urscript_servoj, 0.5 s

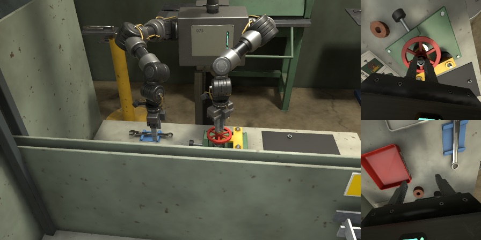R joints 110 18 -126 74 -66 26 59, 628 -240 149, 0 0 -100, -100 6 0, 72. L joints 113 -6 -131 73 -53 34 -147, 594 33 151, 0 0 -100, -66 75 0, 18. Torso joints 729. Camera 1691 -22 1019, -80 -8 -60, -7 100 -4
servoj([1.9117, 0.3203, -2.2070, 1.2941, -1.1444, 0.4484, 1.0314]) # right
rq_move(88) # right
servoj([1.9722, -0.1061, -2.2909, 1.2767, -0.9252, 0.5885, -2.5603]) # left
rq_move(213) # left
set_torso([0.729])

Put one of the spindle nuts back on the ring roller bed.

servoj([1.9743, -0.1140, -2.2998, 1.2723, -0.9244, 0.5998, -2.5811]) # left
rq_move(183) # left
